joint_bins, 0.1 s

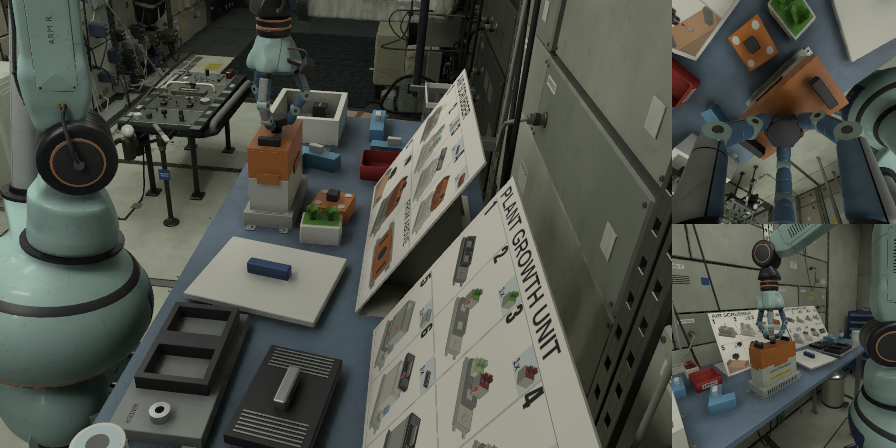R joints 7 -16 120 1 64 -169, 302 -32 182, 0 0 -100, -95 31 0, 33, tips 0 -25 146, 22 12 146, -21 11 146. Torso joints 145. Base. Camera -132 -975 573, 45 74 -51, 87 -50 3

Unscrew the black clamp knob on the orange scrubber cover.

128 128 128 128 128 130 53 128 123 130 134 132 130 122 132 130 128 128 128 128
